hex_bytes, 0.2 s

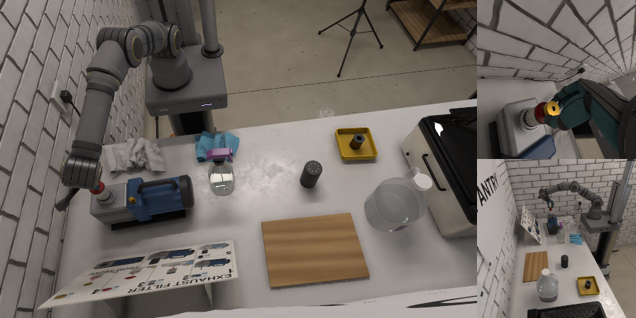R -408 694 338, 0 100 -1, -68 1 73, 21, tips 12 22 104, 18 57 105, 3 54 105. Base. Camera 923, -1 86 51, 100 2 0

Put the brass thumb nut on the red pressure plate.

800800800800800800B957F27CC8008098348007FF81B801800800800
